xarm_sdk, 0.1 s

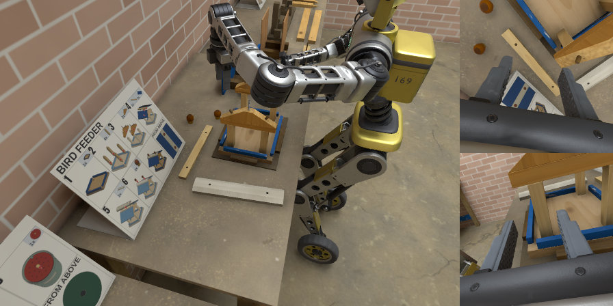R 322 -14 109, -9 100 -1, 100 9 0, 48. L 468 231 261, 0 0 -100, -69 72 0, 56. Base. Camera 135 1004 794, 26 -64 -72, -93 -37 0
right.set_servo_cartesian([322.4, -14.3, 108.6, -176.8, -89.4, 92.2])
right.set_gripper_position(370)
left.set_servo_cartesian([467.7, 230.5, 260.6, 180.0, -0.2, -136.2])
left.set_gripper_position(429)
base.move(0.0, 0.0, 0.0)

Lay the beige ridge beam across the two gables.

right.set_servo_cartesian([322.3, -14.3, 108.5, -176.3, -89.4, 91.7])
left.set_servo_cartesian([492.4, 268.9, 236.5, 180.1, 0.1, -123.0])
base.move(-0.2, 0.0, 0.0)
